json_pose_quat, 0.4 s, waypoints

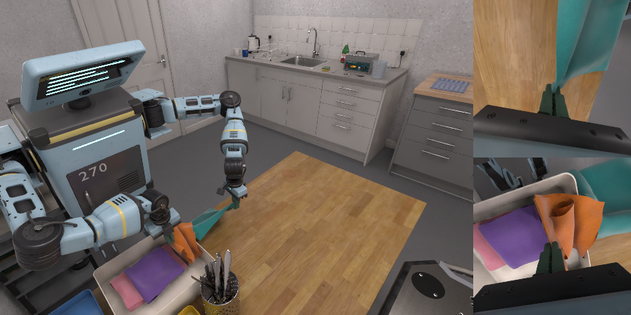R 341 52 878, 0 8 -100, 11 99 8, 2. L 384 361 864, 0 0 -100, -98 18 0, 3. Base. Camera 993 -214 1651, -60 59 -54, 72 70 -4
{"right": {"position": [0.341, 0.052, 0.878], "rotation": [0.003, -0.054, -0.998, -0.042], "gripper": 0.002}, "left": {"position": [0.384, 0.361, 0.864], "rotation": [0.001, 0.642, -0.767, -0.002], "gripper": 0.003}, "base": [0.000, 0.000, 0.000]}

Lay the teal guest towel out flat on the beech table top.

{"right": {"position": [0.354, 0.058, 0.949], "rotation": [0.003, -0.046, -0.995, -0.088], "gripper": 0.004}, "left": {"position": [0.385, 0.365, 0.864], "rotation": [0.001, 0.641, -0.767, -0.002]}}
